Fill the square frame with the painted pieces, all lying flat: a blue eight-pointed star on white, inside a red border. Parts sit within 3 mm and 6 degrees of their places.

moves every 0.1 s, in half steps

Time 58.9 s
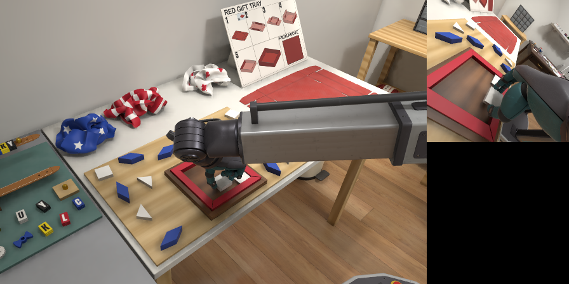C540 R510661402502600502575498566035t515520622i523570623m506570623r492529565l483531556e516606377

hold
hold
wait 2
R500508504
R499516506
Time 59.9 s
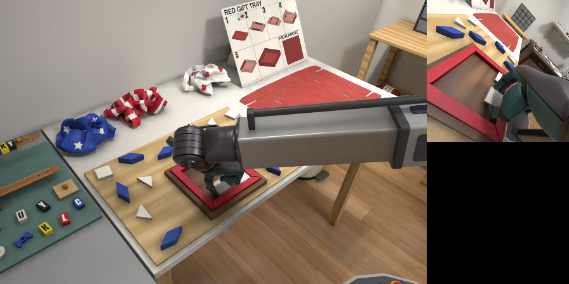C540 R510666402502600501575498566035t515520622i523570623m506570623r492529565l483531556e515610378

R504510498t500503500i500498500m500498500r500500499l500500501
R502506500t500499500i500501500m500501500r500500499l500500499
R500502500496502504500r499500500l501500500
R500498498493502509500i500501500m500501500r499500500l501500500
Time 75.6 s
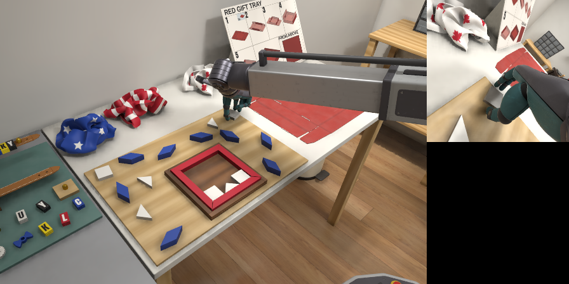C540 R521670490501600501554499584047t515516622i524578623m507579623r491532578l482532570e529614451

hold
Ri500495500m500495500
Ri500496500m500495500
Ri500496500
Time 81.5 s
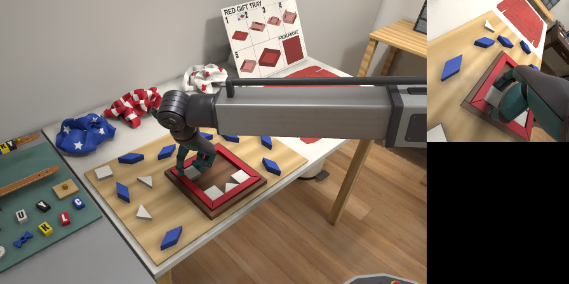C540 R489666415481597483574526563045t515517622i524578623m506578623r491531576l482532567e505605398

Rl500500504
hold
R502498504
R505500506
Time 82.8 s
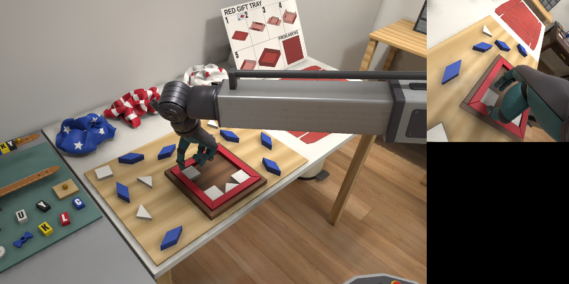C540 R490661416481597483573526563046t515517622i524578623m506578623r491531578l482532570e506601399

hold
hold
hold
B504501500
B514503500
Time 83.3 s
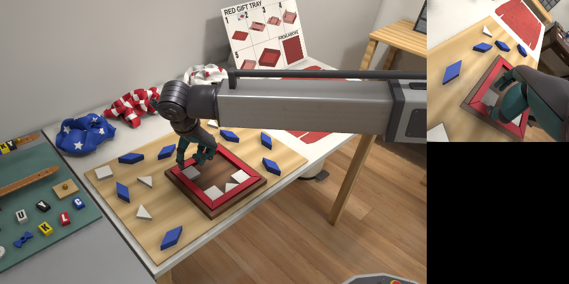C540 R489660416481597483573526563046t515517622i524578623m506578623r491531578l482532570e505601399

B528506500
R499504506498500500500 B540508500
B550510500
B554511500
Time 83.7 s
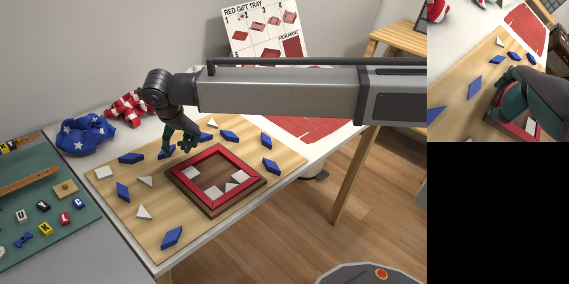C540 R479661428480597483573526563046t515517622i524578623m506578623r491531578l482532570e495601412

B554512500
B549511500
B540508500
B527505500
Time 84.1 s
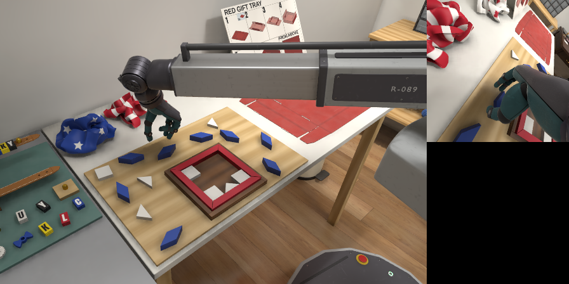C540 R464661445481597482573526563046t515517622i524578623m506578623r491531578l482532570e481600427

B512502500
hold
hold
R499496488502498498500t500503500i500497500m500497500
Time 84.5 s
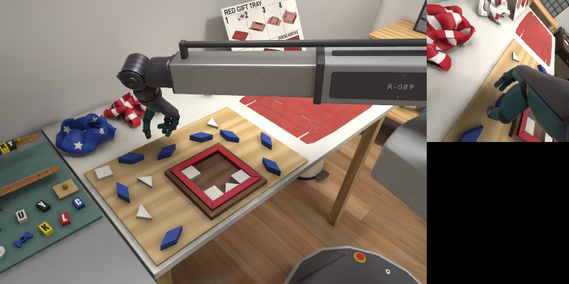C540 R464660446481597483573526563046t515517622i524578623m506578623r491531578l482532570e479600429

R495494472504494496500t500505500i500495500m500495500
R494490444509488491500i500495500
R493488418513484487500t500504500i500496500m500496500
R492496402514482484500i500499500
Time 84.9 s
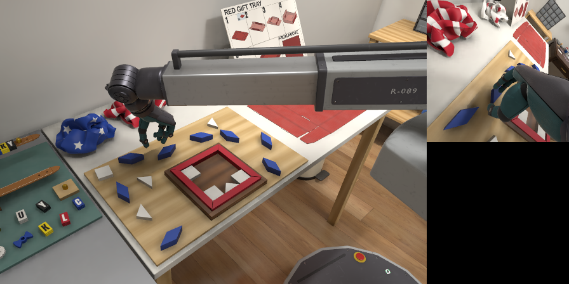C540 R462659432489599488569516571035t515522622i524572623m506573623r491531578l482532570e477600416

R489508397516482484500t500499500i500499500
R489524393516480484500t499500500
R491534398517482486500t500505499i500497500m500497499r500499498l501500499
R495528430511486491500t500501500i500499500m501500500r500500499l500500501
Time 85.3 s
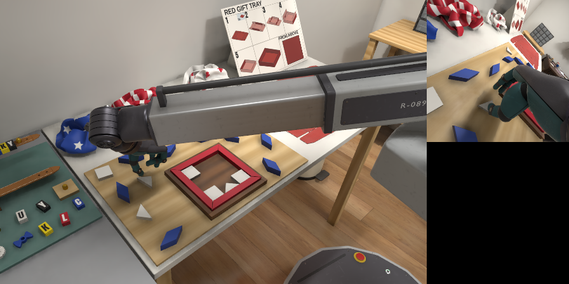C540 R461664411501600500559499580031t515524622i524571623m506571622r491531578l482532570e472607389

R498514466506492495500
R499504490i500501500
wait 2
Rl501501500
hold
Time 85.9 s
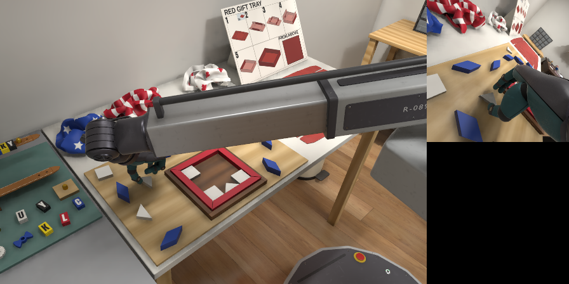C540 R461665408502600502557498582033t515523622i524571623m507572623r491532578l482532570e471610384

hold
R503506506
R503512508
R501518506
R500520504
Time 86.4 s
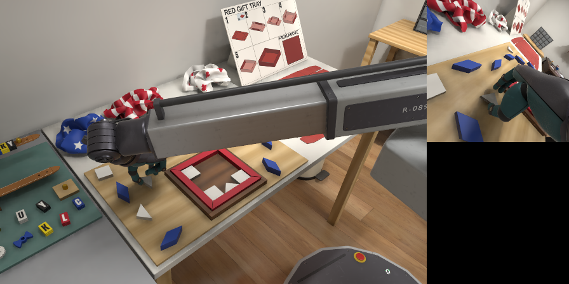C540 R461667409502600501558498582033t515523622i524571623m507572623r491532578l482532570e471612384

R500516502
R500510502
hold
hold
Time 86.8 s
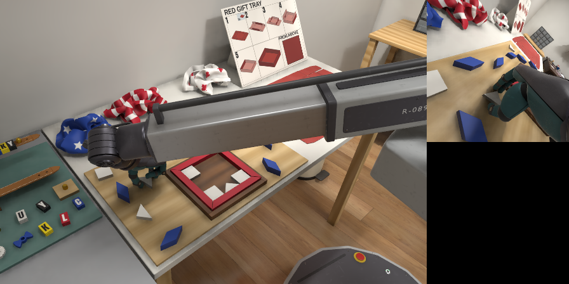C540 R461670409502600502558498582033t515523622i524571623m507572623r491532578l482532570e471614384

R502500502t500502500i500499500m499498500
Rt500505500i500495500m499495500
hold
Rt500505500i500495500m500495500
Rt500504500i500495500m500495500
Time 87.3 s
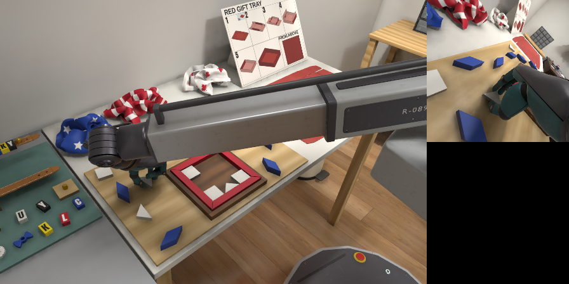C540 R461670409502600501558498582024t515528622i524566623m506567623r491532578l482532570e472614384

Rt500504500i500495500m500495500
Rt500504500i500495499m500495500
Rt500501500i500499500m500499500
Rt500505498i499498500m500498499
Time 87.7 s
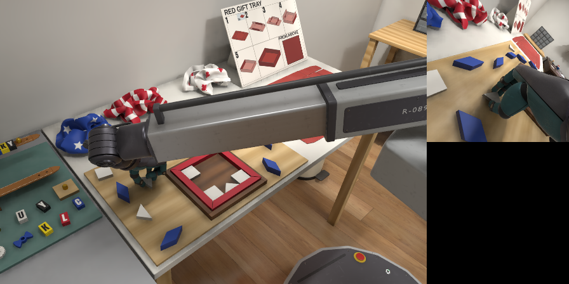C540 R461670409502600501558498582019t515529622i524563623m506563623r491532578l482532570e472614384

Rt501510496i499496499m500497498r500499496l501499497
Rt501513496i499493499m500494498l502499496
Rm500495498r500499496
Rm500494498r500499496l502500496
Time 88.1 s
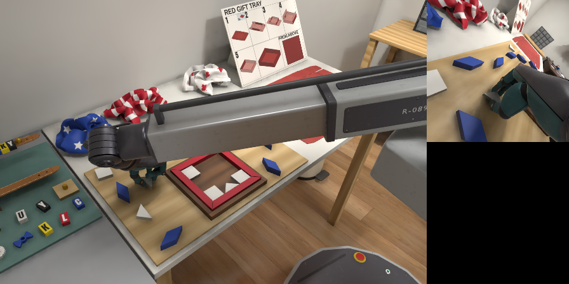C540 R461670409502600501558498582017t515531622i524563623m506563623r492531575l483531567e472614384

Rr500499496l501499496
Rr500499496l501499496
R500498502r500499496l501499496
R500488502r500499496l501500496
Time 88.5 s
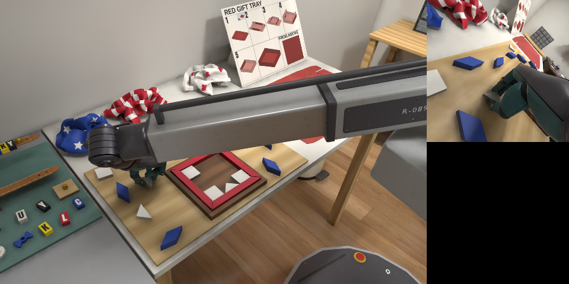C540 R461670409502600501558498582017t515531622i524562623m506562623r492530571l483530562e471614384

R500476504
R500468504r500499496
R502464502r500500496l500501498
R514470503
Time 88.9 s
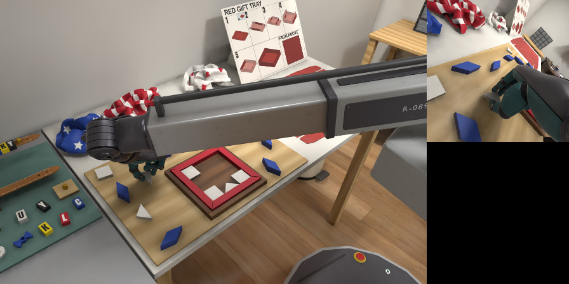C540 R461665409502600501558498582017t515531622i524562623m506562623r492529568l484530559e472609384

R532482503r500500496
R561484504502498500500
R585480503502496500500
R601484503502496498500
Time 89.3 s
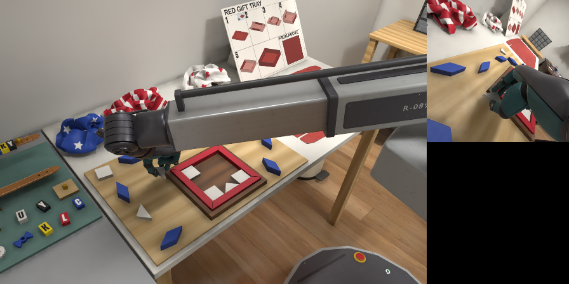C540 R473660409502600502556497583017t515531622i524562623m506562623r492529565l483531557e484605384

R605494503502496498500
R609510503502496498500
R605518503502498498500
R573516504502498498500
